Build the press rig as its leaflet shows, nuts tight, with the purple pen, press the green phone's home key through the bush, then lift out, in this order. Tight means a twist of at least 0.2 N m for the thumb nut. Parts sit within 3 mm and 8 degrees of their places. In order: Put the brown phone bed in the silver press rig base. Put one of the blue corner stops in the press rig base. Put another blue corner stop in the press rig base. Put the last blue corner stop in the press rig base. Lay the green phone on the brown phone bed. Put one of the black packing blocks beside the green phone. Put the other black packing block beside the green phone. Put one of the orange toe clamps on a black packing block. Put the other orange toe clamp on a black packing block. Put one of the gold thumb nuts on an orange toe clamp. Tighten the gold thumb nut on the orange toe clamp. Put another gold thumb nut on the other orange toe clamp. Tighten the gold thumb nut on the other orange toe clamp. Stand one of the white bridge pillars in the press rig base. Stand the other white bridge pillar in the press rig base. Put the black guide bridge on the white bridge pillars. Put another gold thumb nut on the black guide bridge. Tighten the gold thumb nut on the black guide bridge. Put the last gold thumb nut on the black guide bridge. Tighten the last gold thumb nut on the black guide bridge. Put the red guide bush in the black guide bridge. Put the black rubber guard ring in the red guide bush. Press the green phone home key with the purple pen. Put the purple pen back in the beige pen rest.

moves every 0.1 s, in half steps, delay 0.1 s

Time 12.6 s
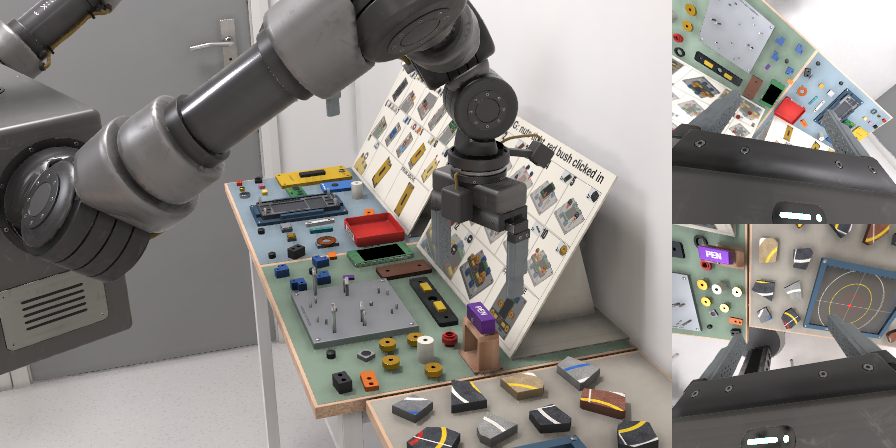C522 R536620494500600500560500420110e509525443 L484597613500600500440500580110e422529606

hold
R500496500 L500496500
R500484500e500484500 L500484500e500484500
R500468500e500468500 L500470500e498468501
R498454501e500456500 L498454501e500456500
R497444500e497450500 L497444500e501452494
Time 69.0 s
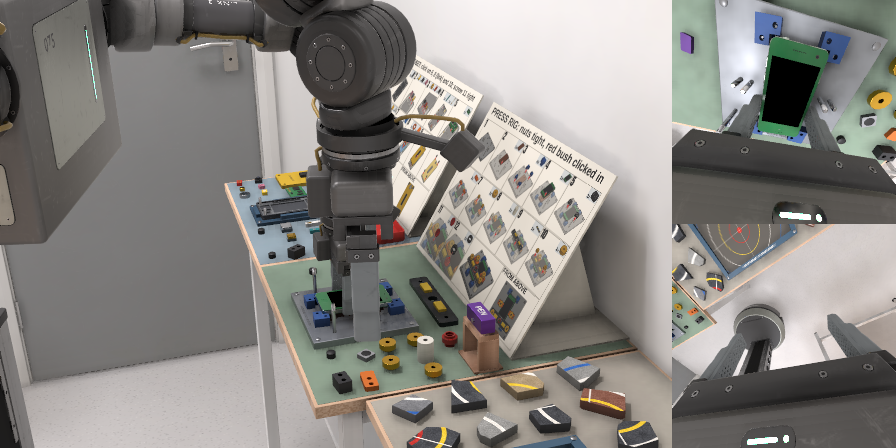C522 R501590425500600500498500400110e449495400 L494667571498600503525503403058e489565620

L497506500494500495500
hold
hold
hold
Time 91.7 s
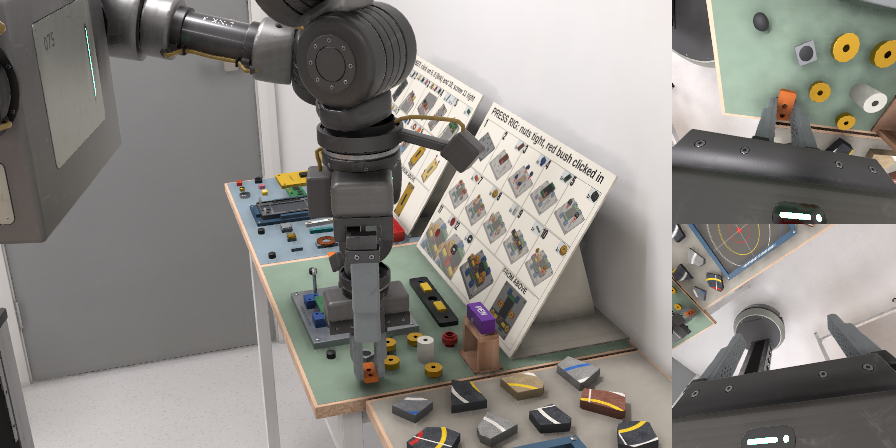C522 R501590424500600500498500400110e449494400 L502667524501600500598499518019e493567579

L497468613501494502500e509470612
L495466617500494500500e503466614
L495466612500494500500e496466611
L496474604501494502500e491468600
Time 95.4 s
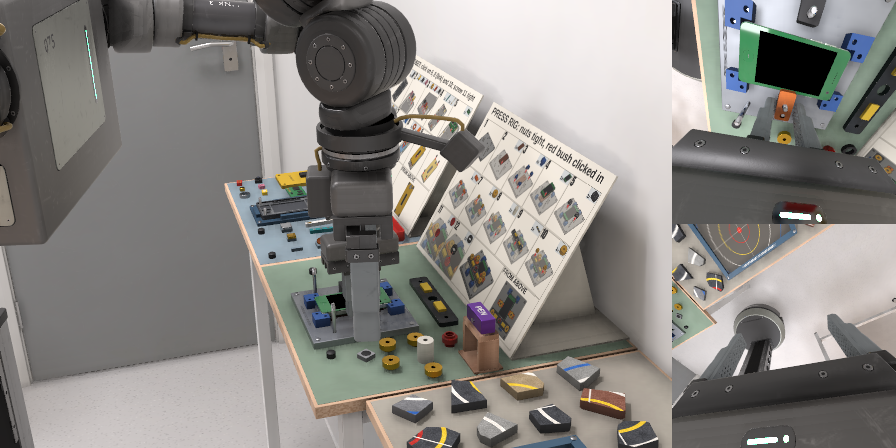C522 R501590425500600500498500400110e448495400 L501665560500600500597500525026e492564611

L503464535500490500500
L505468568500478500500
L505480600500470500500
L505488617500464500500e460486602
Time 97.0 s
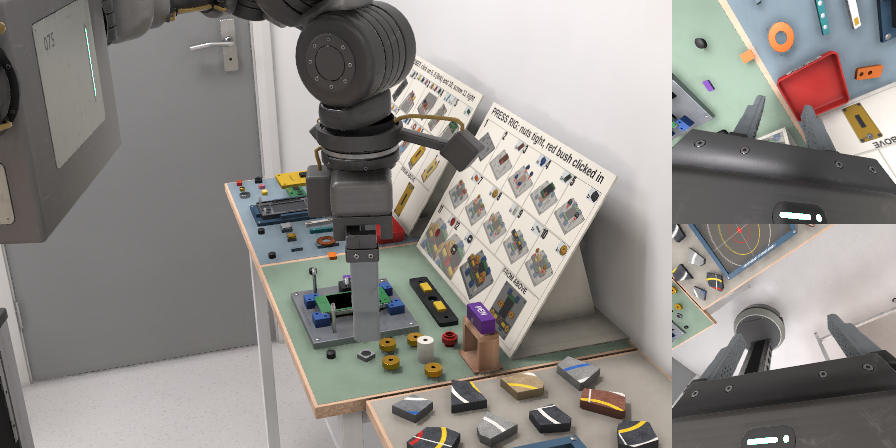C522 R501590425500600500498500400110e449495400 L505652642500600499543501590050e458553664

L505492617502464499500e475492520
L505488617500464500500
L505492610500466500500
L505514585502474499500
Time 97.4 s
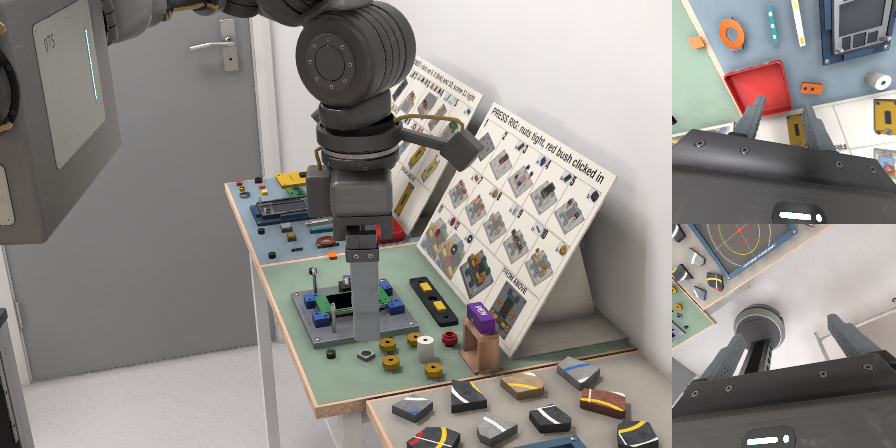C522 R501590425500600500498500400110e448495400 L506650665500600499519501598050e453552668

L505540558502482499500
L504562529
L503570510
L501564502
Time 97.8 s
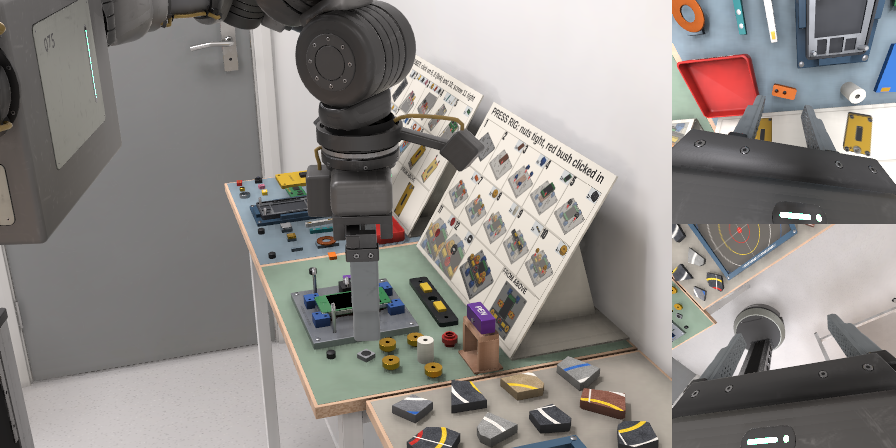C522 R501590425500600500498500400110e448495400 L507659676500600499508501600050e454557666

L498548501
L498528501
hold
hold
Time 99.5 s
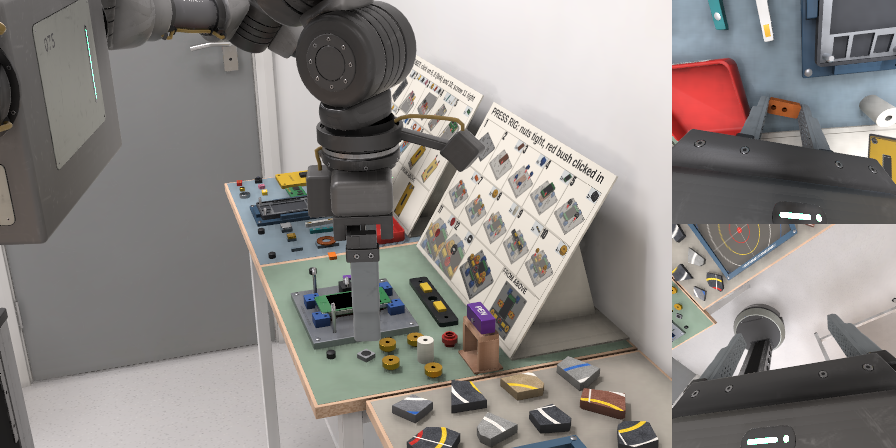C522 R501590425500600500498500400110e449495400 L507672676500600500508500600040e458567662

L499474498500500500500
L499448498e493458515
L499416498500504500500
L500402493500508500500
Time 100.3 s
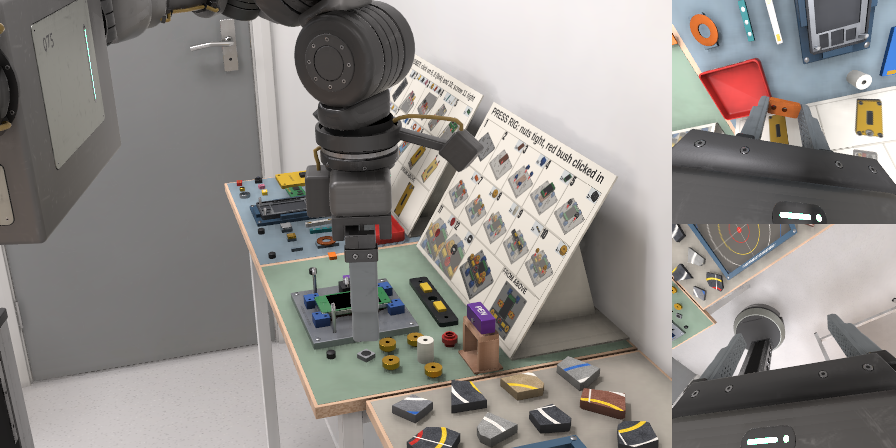C522 R501590425500600500498500400110e449495400 L507652669500600500529500596040e453553667

L492502451500542500500
L491502450500540500500
L492502451498540501500
L494502450498540501500
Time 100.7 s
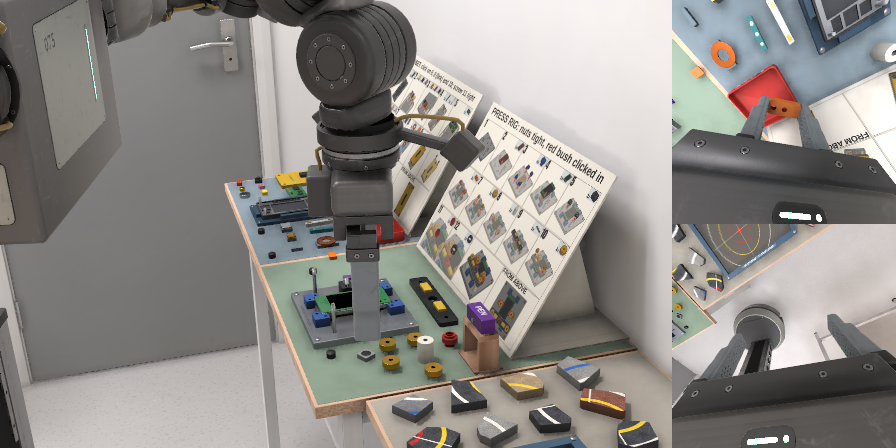C522 R501590425500600500498500400110e449495400 L505652661500600501552499586040e453552668

L495504452500540500500
L493504453500540500500e510492493
L492504454500540500500e511492492
L493502456500540500500e511496492
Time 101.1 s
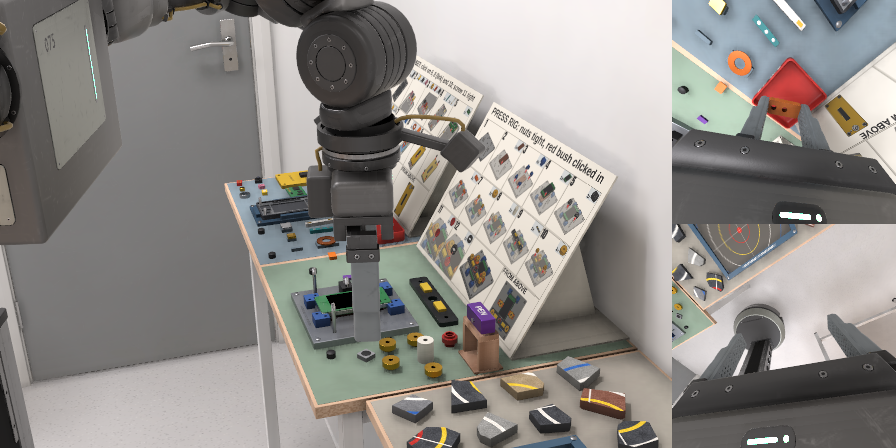C522 R501590425500600500498500400110e449495400 L504653651500600500574500567040e455552666

L492502454500542500500e511498492
L493502453498542501500e515498489
L495502452500540500500e518494487
L493502453500540500500
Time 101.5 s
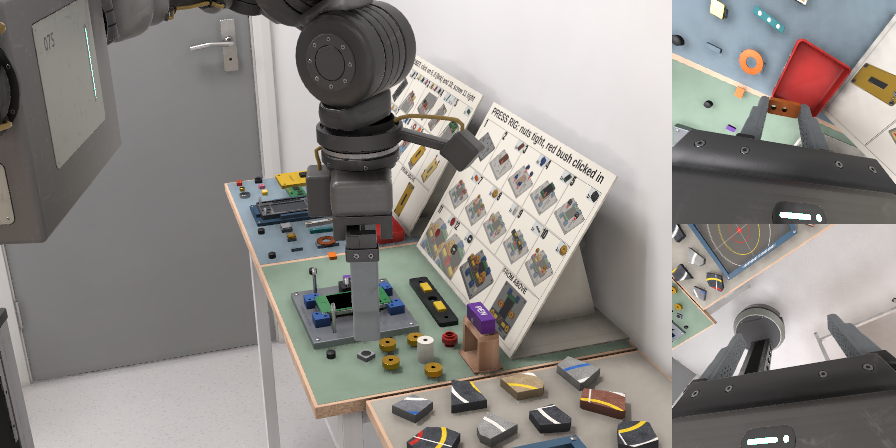C522 R501590425500600500498500400110e449495400 L503654640500600500592500540040e458550664

L491500453500540500500
L491500453498542501500
L492502454500540500500
L493502453500540500500
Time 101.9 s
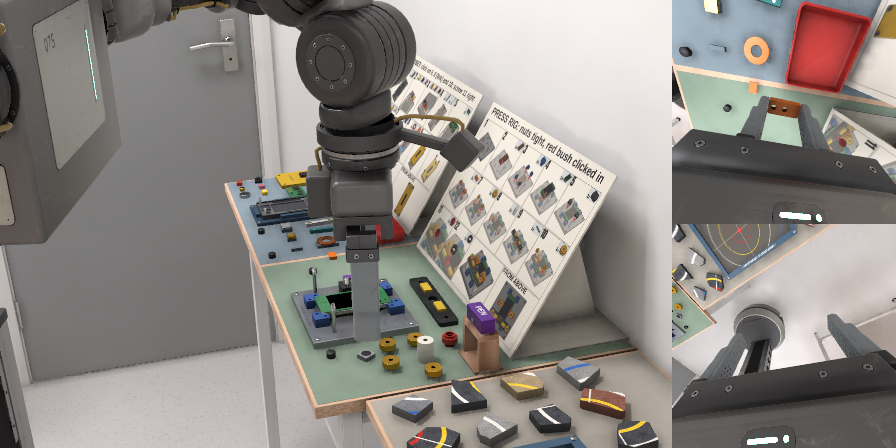C522 R501590425500600500498500400110e449495400 L502654632500600500599500516040e461550662

Re500498500 L493502453500540500500e513512488
L493500453500540500500
L491502453498542501500
L493502453500542500500
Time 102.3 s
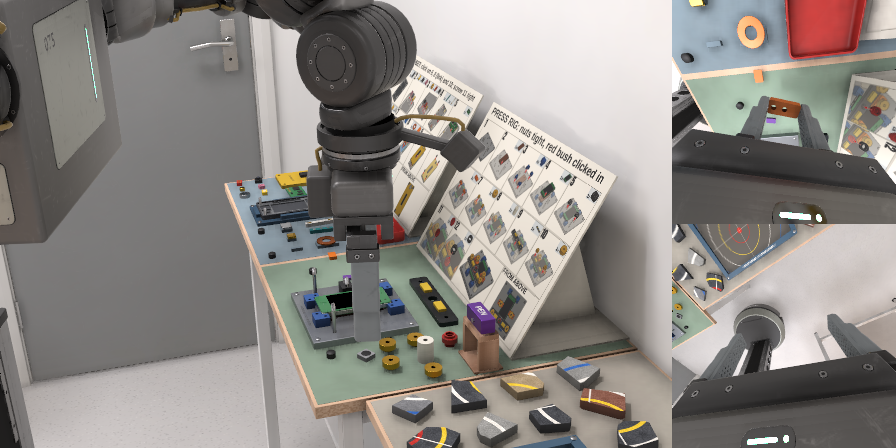C522 R501590425500600500498500400110e449494400 L500654622500600500599500488040e464552659

L492504454500542500500
L493504453500540500500
L492504451500540500500
L493502453499540498500
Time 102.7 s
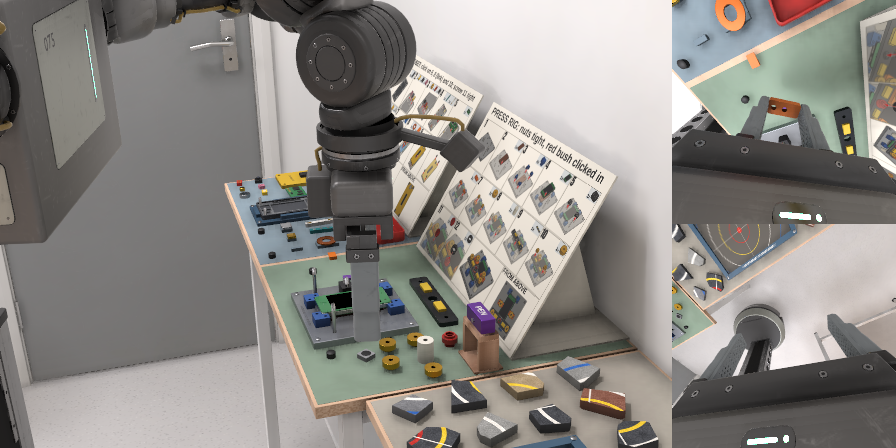C522 R501590425500600500498500400110e449494401 L499655613500600500591500459040e469552655

L493502453499542498500
L493502453500540500500e527496469
L495500452500540500500e529492465
L496498454500540500500
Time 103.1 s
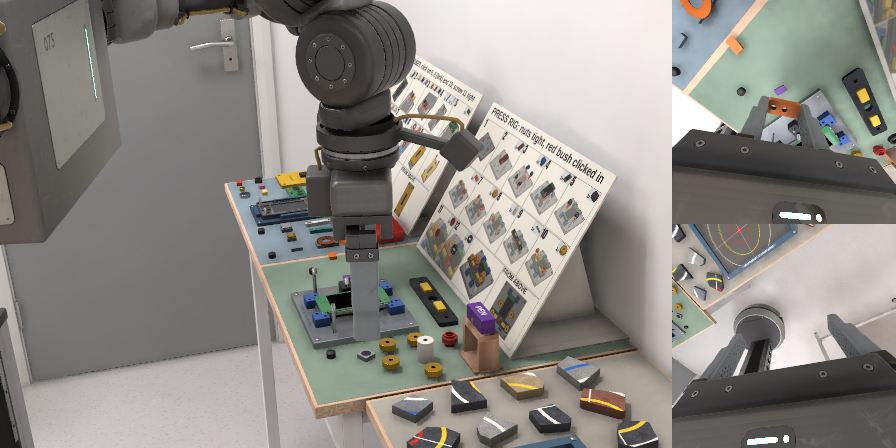C522 R501590425500600500498500400110e449494401 L498656603500600500576500435040e474552649

L495500455500540500500
L493502456500540500500
L492504454498540501500
L493504453498542501500
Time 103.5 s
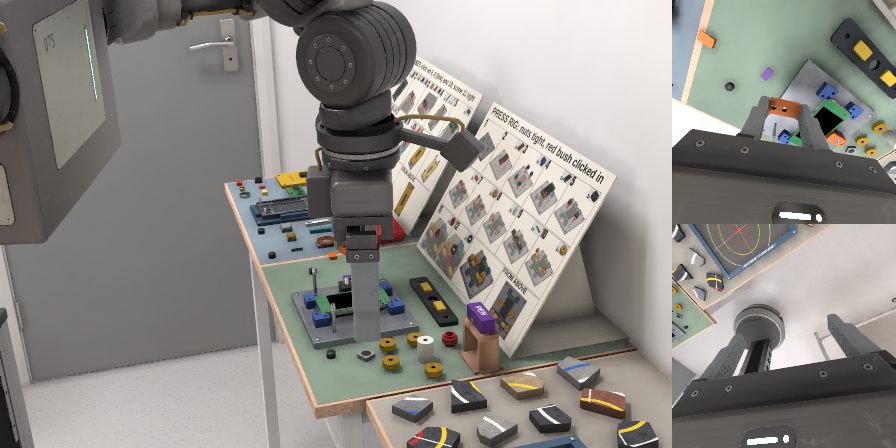C522 R501590425500600500498500400110e449494401 L497656594501600500554500416040e479552642

L495504455500540500500
L494504457500536500500
L494512467500528500500
L496518478500518500500
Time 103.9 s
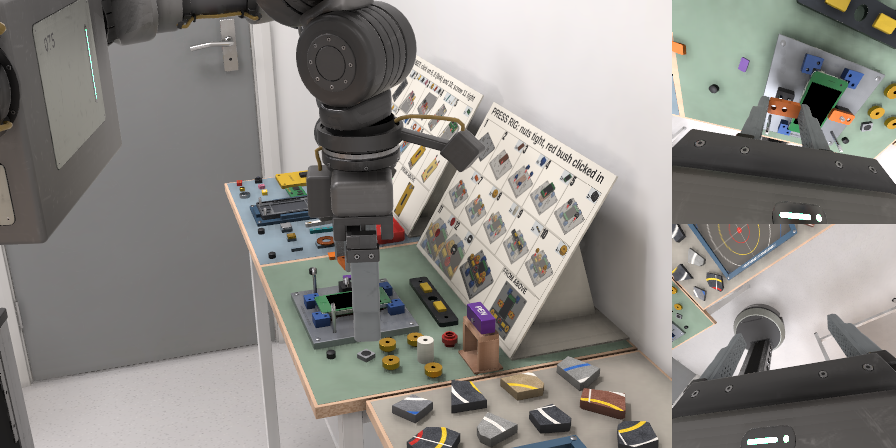C522 R501590425500600500498500400110e449494401 L496657584500600500528500404040e484553633

L499516491
hold
hold
hold
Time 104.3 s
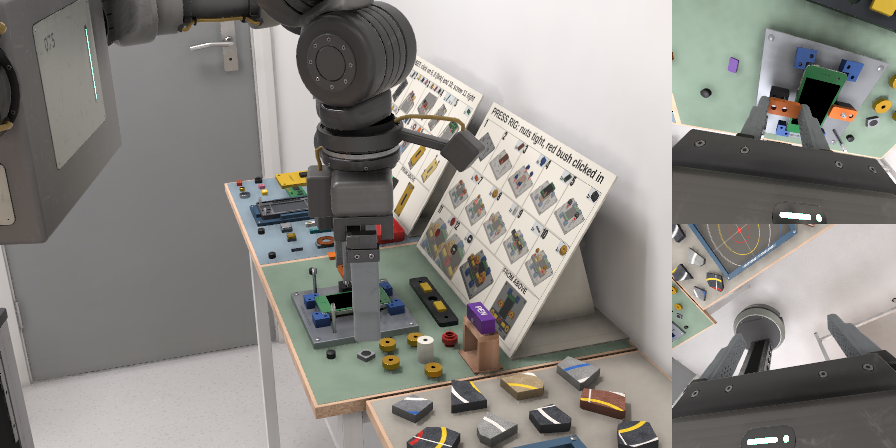C522 R501590425500600500498500400110e449494401 L495659583500600500525500403040e485555632

L499500498500502500500
hold
hold
hold
L500504500500498500500
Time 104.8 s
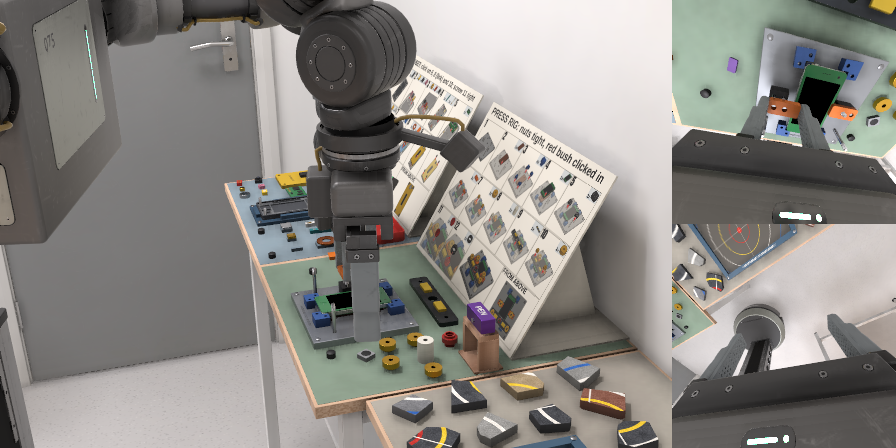C522 R501590425500600500498500400110e449494401 L495659583500600500524500403040e485555632

L498508501
L498512501
L500512503
L501512502
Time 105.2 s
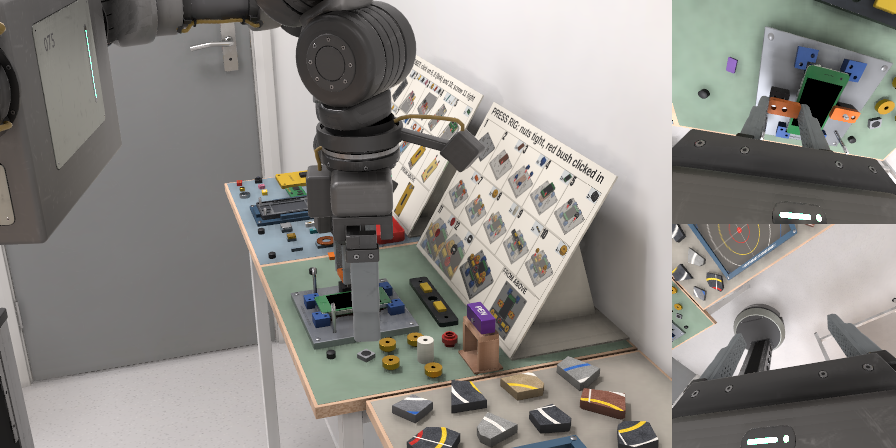C522 R501590425500600500498500400110e449494401 L495661583500600500525500403040e485556632

L500514500
L500512500
L498510501
L498510501e502500496
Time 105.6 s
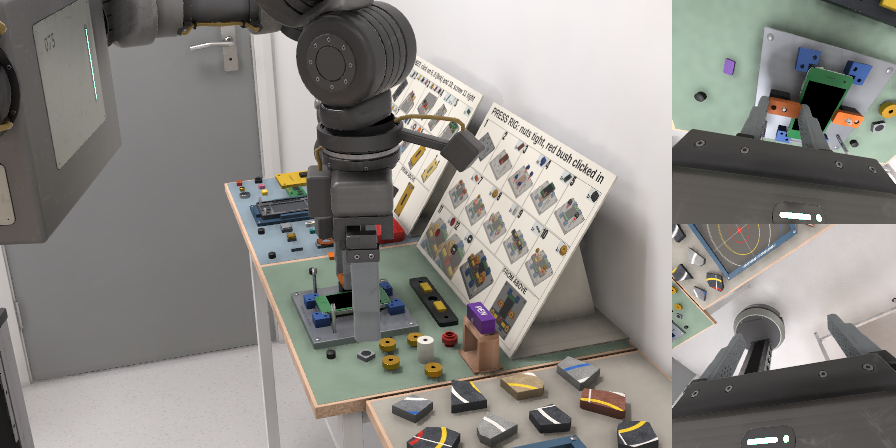C522 R501590425500600500498500400110e449494401 L495664583500600500525500403040e485558631

L498508501
L500504500500500500500
hold
hold
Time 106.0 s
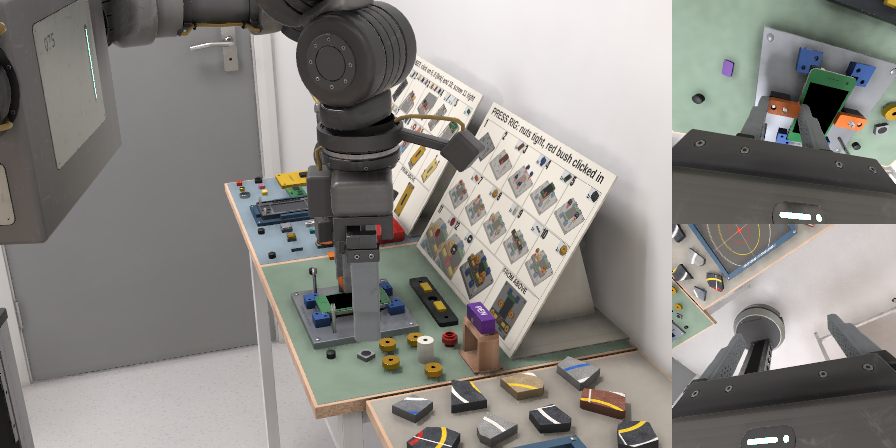C522 R501590425500600500498500400110e449494401 L495665583500600500525500403040e485558631

hold
L500500500500500500515
L500500500500500500506
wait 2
L500488500
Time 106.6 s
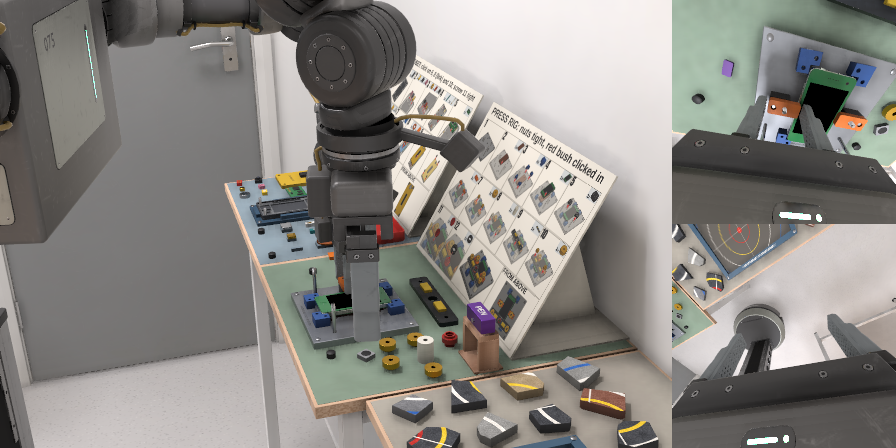C522 R501590425500600500498500400110e449494401 L495665583500600500525500403046e485558631

L500468497500498500500
L507456475500490500500
L518460443500480500500
L529476413500470500489
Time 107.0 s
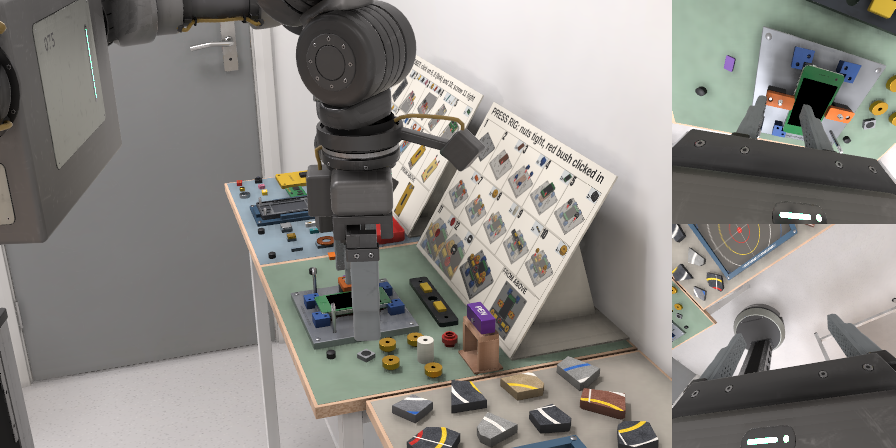C522 R501590425500600500498500400110e449494401 L496659580500600500529500404046e486555630

L536494400500464500500
L536508396501462502500
L539510396500460500500e526518393
L535514401500464500500
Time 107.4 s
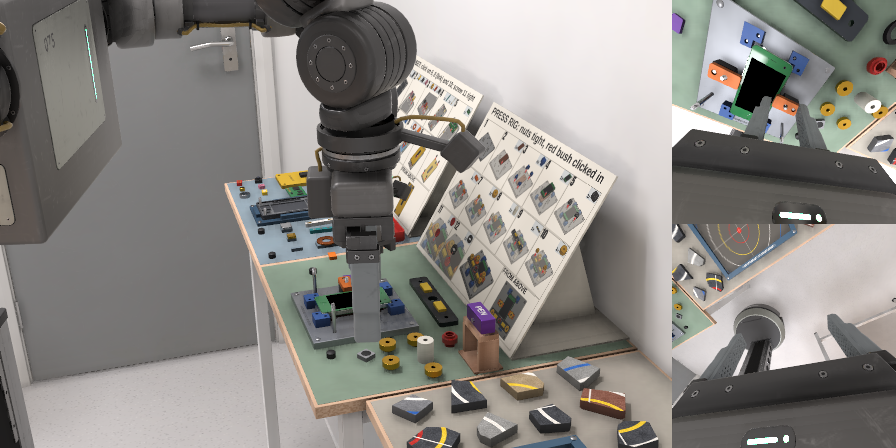C522 R502590425500600500498500400110e449494401 L505658558500600500555500417035e493557608

L531522409499468498500
L521532430499476498500
L512538459499486498500
L507532485500494500500
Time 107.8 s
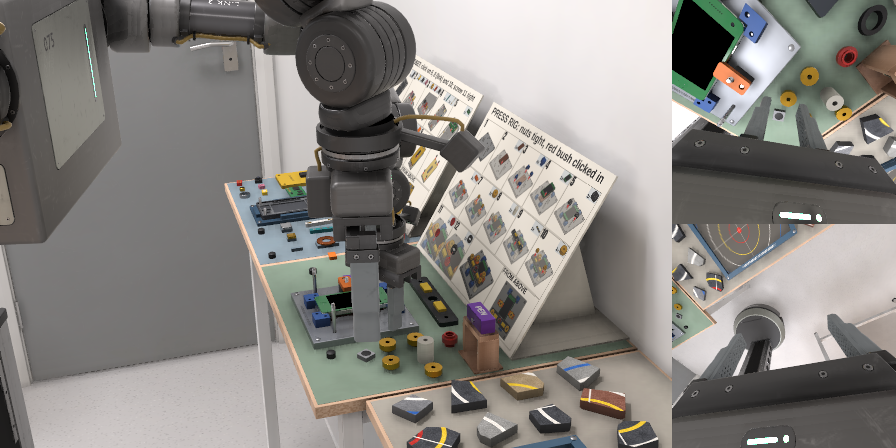C522 R501590424500600500498500400110e449494401 L510663544500600500568500427035e495561595

hold
hold
hold
hold
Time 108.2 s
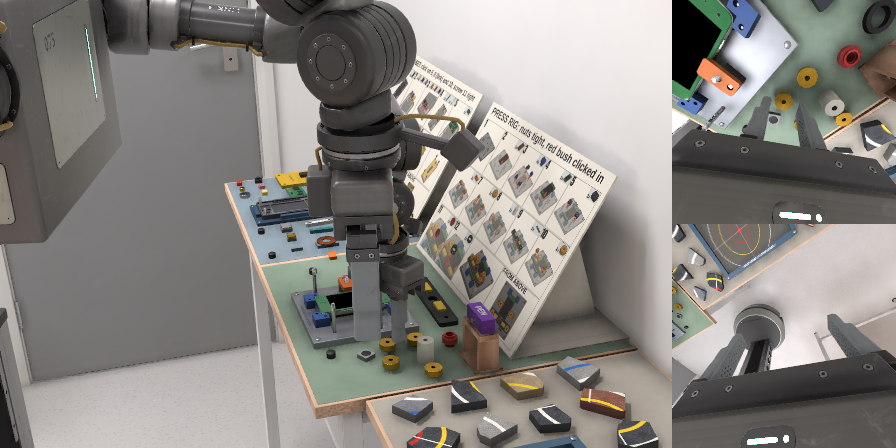C522 R501590425500600500498500400110e449494401 L510666543500600500570500428035e494565592

L500512500
L500522503
L500526503
L502518503
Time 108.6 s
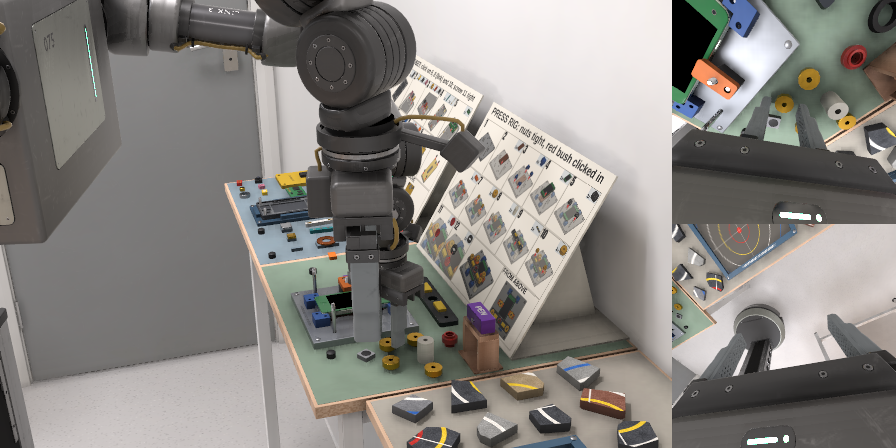C522 R501590425500600500498500400110e449494400 L510669543500600500569500428035e494566592

L500512500
L500504500
hold
L500498500499500498465
L500500500
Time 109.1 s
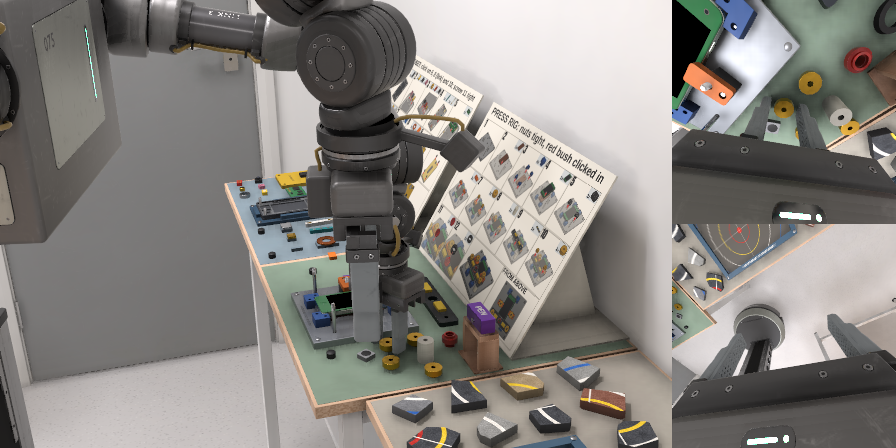C522 R501590425500600500498500400110e449494401 L510671543500600500569500428035e494568592

hold
hold
L498498501
L496482505500498500500
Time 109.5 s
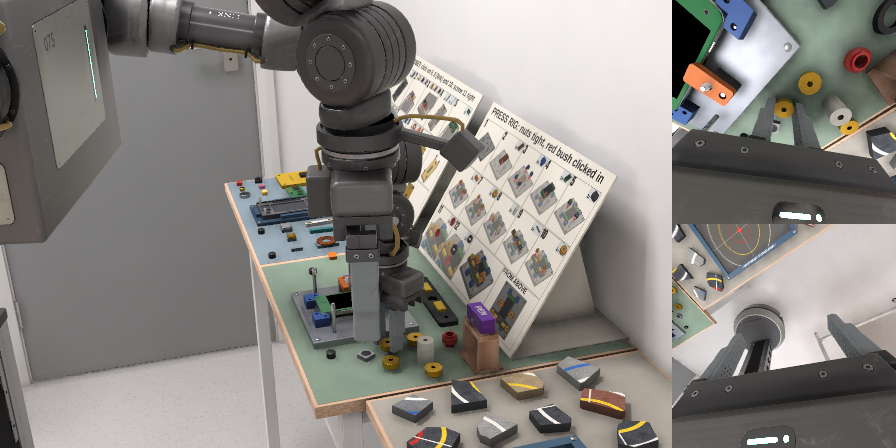C522 R501590425500600500498500400110e449494401 L510671543500600500569499428024e494568592

L493464510500494500500
L483450532500484500500
L471446555501476502500
L464452570501472502500e494464578
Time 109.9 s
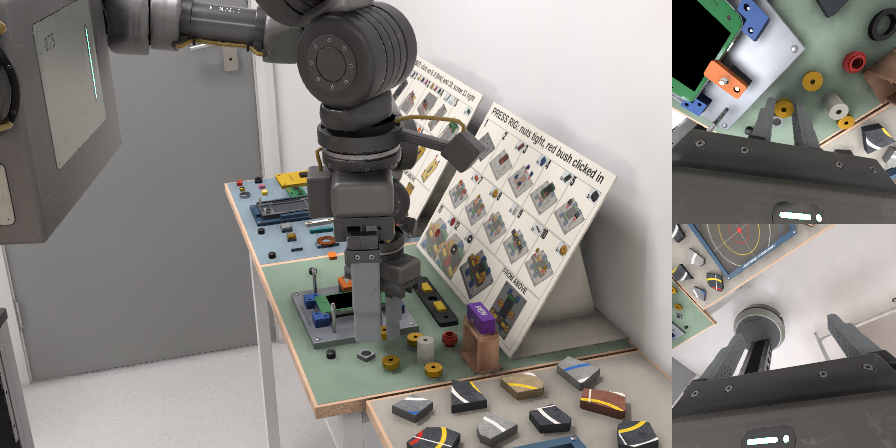C522 R501590425500600500498500400110e449494401 L509665546501600500573499432024e494564597

L464464570500472500500
L472482554500478500500
L483498534501486502500
L492504516501494502500
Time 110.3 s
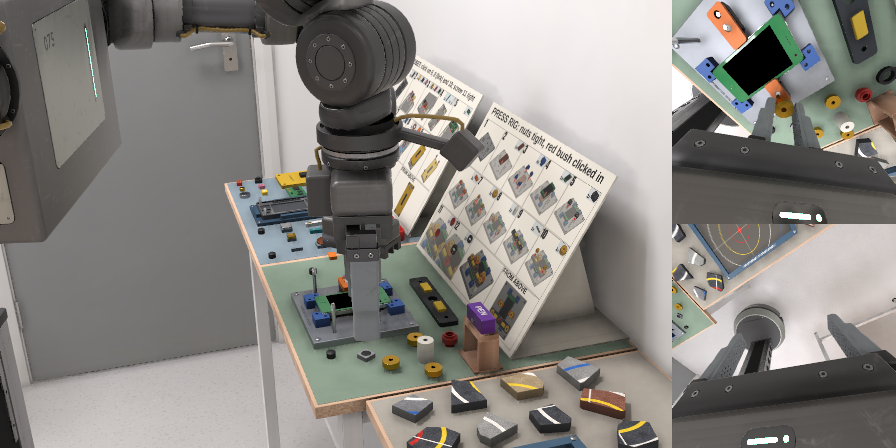C522 R501590425500600500498500400110e449494400 L501657560501600500585499447024e492559613

hold
hold
hold
hold
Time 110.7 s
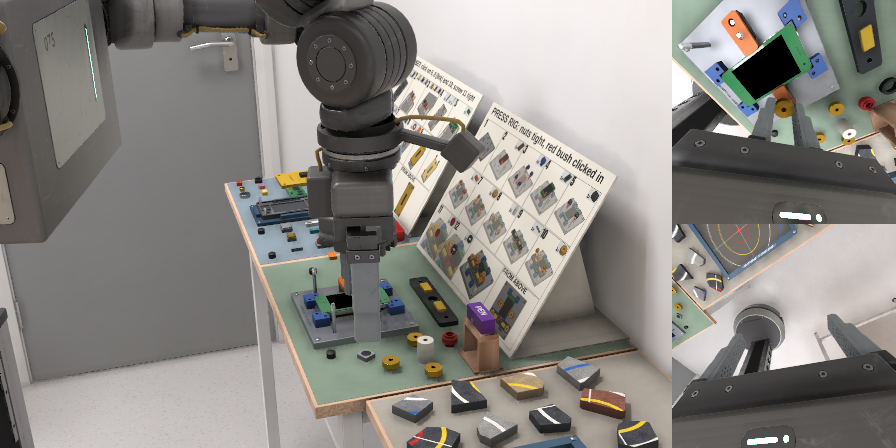C522 R501590425500600500498500400110e449494400 L501658561500600500586500448024e492560613

L501500502
L503504500
L504508499
L503510500
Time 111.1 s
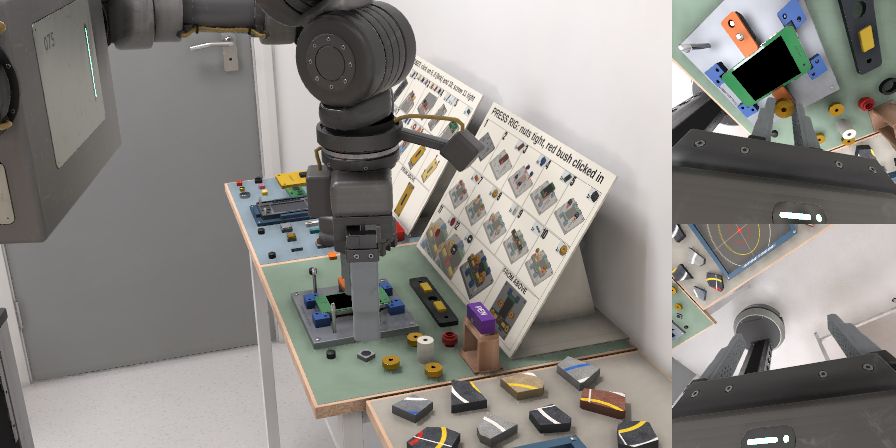C522 R501590425500600500498500400110e449494400 L501658561500600500586500448024e492560613

L501512502
L500512500
L500498500
hold
